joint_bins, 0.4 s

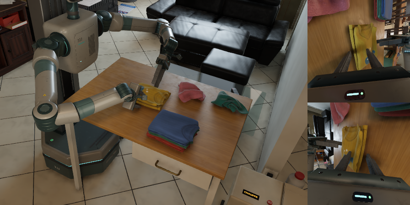R joints 74 52 -77 115 -71 54 -128, 538 -87 800, -2 74 -67, 2 -67 -74, 60. L joints 70 54 -72 117 -75 55 -125, 535 102 799, 2 -74 -67, 2 -67 74, 60. Torso joints 510. Base. Camera 1074 -1150 1728, -31 72 -62, 89 45 7

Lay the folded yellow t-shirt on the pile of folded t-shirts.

128 127 128 128 127 127 129 120 128 127 128 127 128 128 129 120 128 128 128 128
